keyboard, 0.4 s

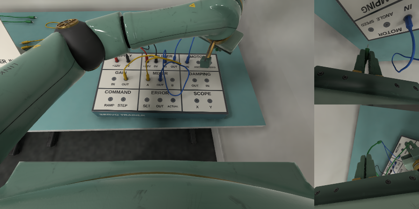R 156 94 475, 8 88 47, 48 38 -79, 2. L 211 353 375, 39 80 45, -75 0 66, 11. Base. Head 0 66. Camera 501, 0 91 40, 100 0 0

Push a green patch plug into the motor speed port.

R> a6 f35 w6 k1 q6 l2 x2 L> a2 f29 x11
